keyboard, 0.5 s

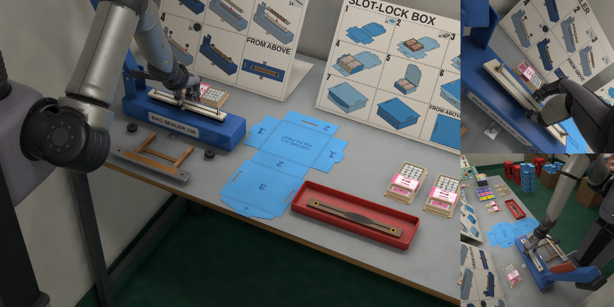R -142 1162 1492, -1 100 1, 51 0 86, 18, tips 12 24 104, 19 55 105, 6 55 105, -8 36 47. Camera 1239, -2 67 75, 100 3 0

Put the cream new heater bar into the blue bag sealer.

> z9 thumb -3 -31 11 index 1 19 5 middle 1 18 6
